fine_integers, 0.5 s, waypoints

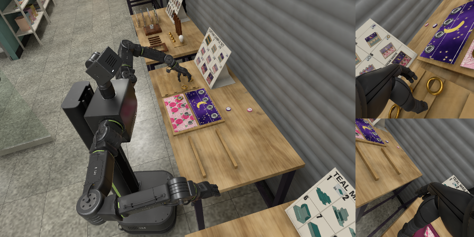R 470 -420 198, 0 0 -100, 82 57 0, 81, tips 13 -10 103, 18 89 104, 3 89 105, -11 90 102, -24 88 86. L 359 575 39, 2 -1 -100, -100 7 -2, 54, tips 13 -6 105, 20 -72 106, 5 -73 105, -8 -34 55, -18 -33 50. Base. Camera 499 -860 1065, -12 71 -70, 99 4 -13
46967,-42014,19799,-14638,-27789,-20,8060,1256,-1031,10331,1773,8901,10426,332,8950,10526,-1054,8992,10217,-2367,8785,8576,35879,57473,3853,-21378,22883,-357,5404,1289,-574,10479,2014,-7202,10563,529,-7274,10543,-790,-3369,5544,-1806,-3294,4968,0,0,0

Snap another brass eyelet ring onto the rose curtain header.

46992,-42006,19773,-14637,-27788,-13,8060,1253,-1026,10332,1776,8898,10428,330,8947,10526,-1056,8989,10218,-2368,8783,8577,38017,68401,3337,-22663,21512,-254,5425,1293,-569,10479,2011,-7220,10563,527,-7219,10540,-793,-3383,5519,-1797,-3294,4974,14,-3,2
